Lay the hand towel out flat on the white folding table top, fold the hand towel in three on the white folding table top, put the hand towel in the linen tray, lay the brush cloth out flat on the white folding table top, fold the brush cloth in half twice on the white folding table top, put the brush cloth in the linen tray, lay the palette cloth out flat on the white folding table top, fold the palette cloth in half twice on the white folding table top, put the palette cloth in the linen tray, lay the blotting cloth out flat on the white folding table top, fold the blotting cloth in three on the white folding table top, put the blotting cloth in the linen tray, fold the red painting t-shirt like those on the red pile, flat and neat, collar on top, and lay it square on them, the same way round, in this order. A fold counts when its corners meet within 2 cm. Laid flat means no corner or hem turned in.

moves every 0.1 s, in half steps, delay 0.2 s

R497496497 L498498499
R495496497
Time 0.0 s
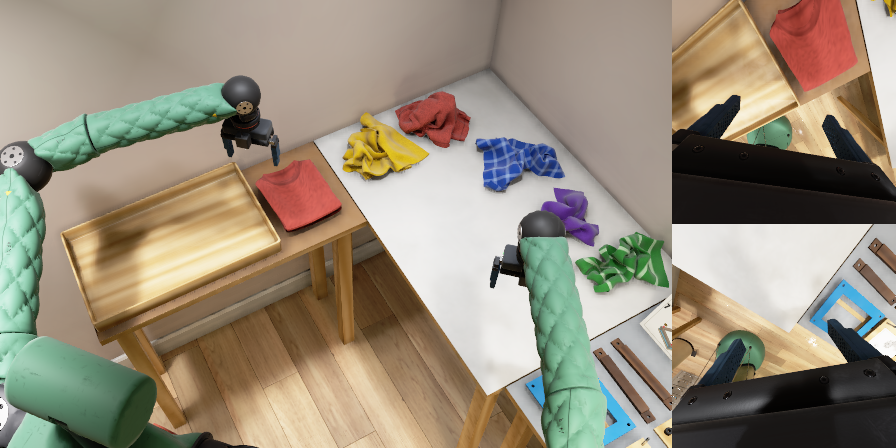C555 R589840439500600500596500472110e574779312 L438840537500600500596500473110e318796495

hold
R494496500 L497496497 B501499499
R490496501 B502498498
R488498502500498500500 B503498497
R487498500 B503498497
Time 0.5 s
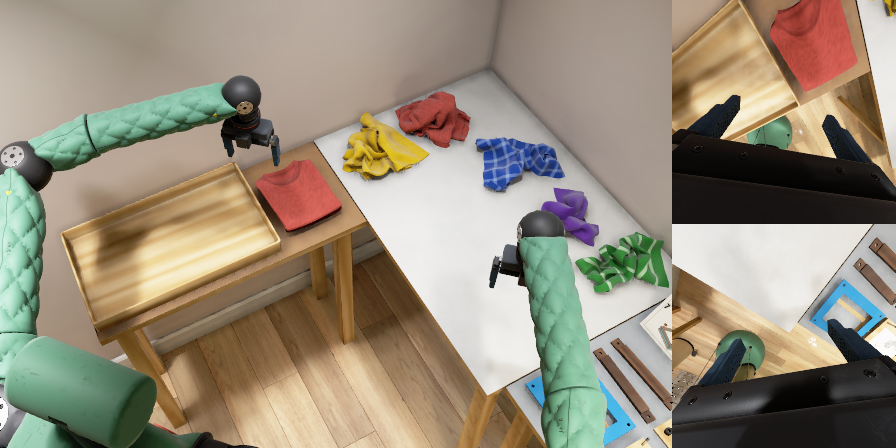C555 R588839439500600500596500472110e575779312 L438840537500600500596500472110e318796495

R485496500 B504497497
R480492502 B504496496
R480494504500498500500 B505496495
R478496504 B506496495
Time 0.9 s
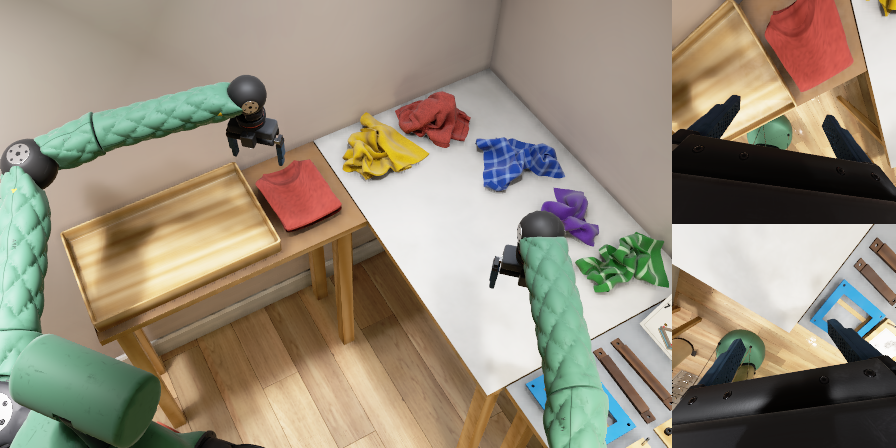C555 R588840439500600500596500472110e576778312 L441840538500600500596500472110e321796497

R476496505500498500500 B506495494
R473496506500496500500 B506495493
R471496507 B507494493
R471496507500498500500 B508494493
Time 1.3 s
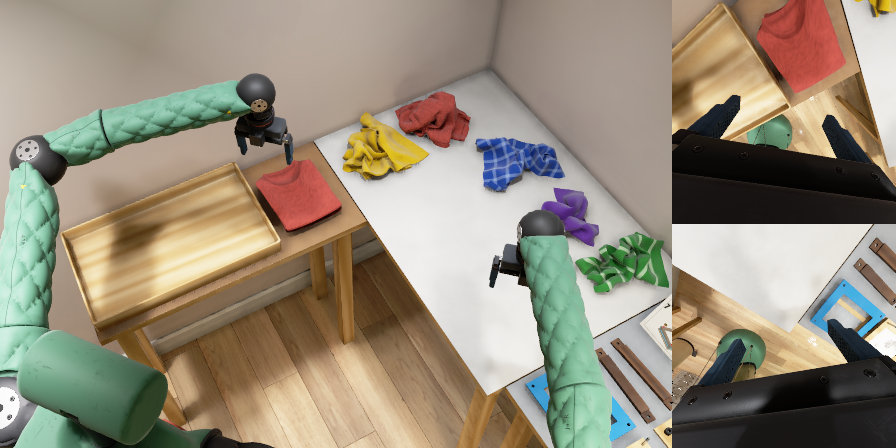C555 R588840439500600500596500472110e577776312 L447840538500600500595500470110e326796500

R469496507502496499500 B508493492
R467496508 B508493492
R465494508500496500500 B509493492
R463494509 B510492491
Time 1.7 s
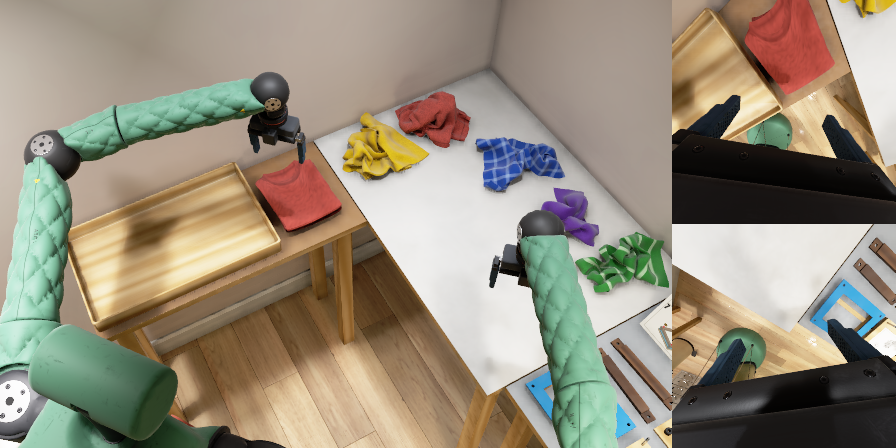C555 R588840439500600500596500472110e580774312 L455840539500600500595500468110e333796503

R460496512500496500500 B510492490
R462498512500496500500 B510492490
R459496510500496500500 B511491489
R455494511500496500500 B512491489
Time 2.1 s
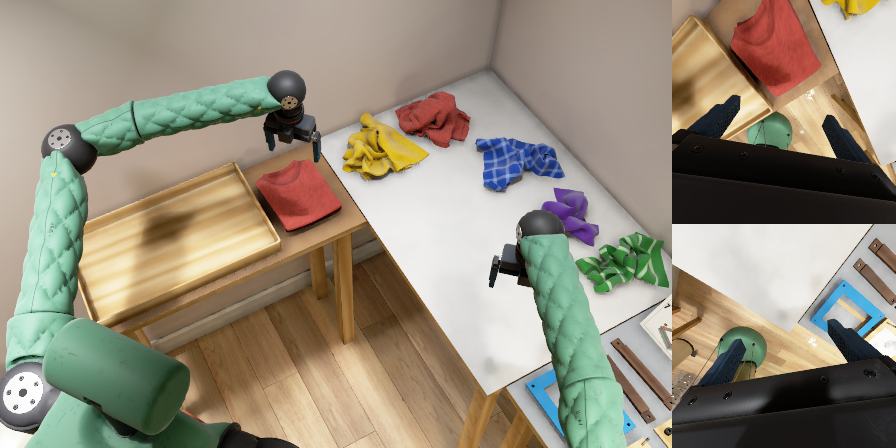C555 R588839439500600500596500472110e583771312 L465840540500600500594500466110e342796507

R455496511500494500500 B512491489
R456498513 B512490488
R453496512500496500500 B512490488
R452496512501494502500 B512490488
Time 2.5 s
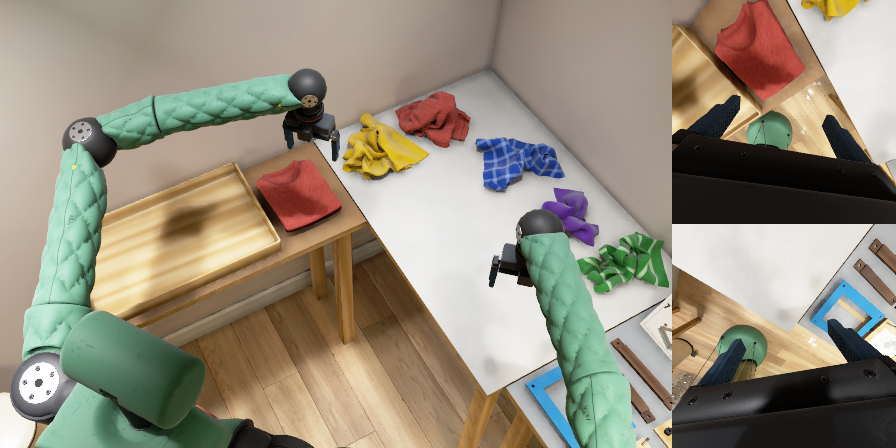C555 R588839439500600500596500472110e586767313 L476840541500600500593500463110e353795512

R450496515501494502500 B513489488
R450496515502496499500 B513489487
R450496515502496499500 B513489487
R450496513500494500500 B513489487
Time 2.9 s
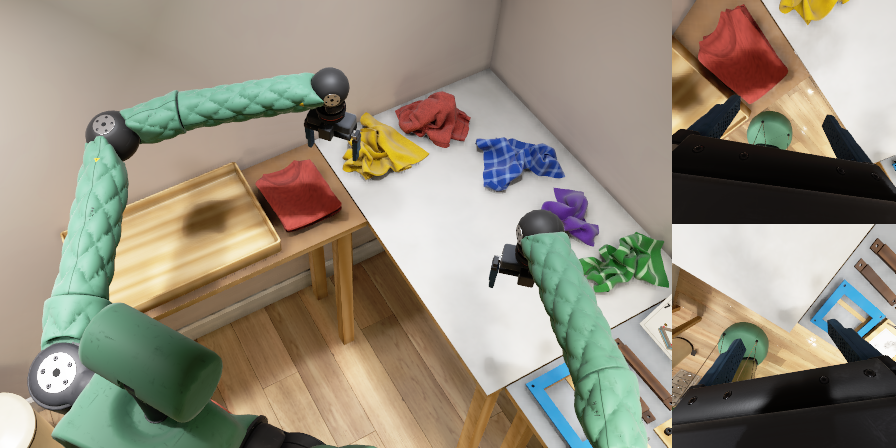C555 R588839439499600500596500473110e590764313 L489840541500600500591500459110e365795517

R448494516500494500500 B514489487
R448498516500494500500 B514489487
R446496516500494500500 B514489486
R448496516500494500500 B514489486
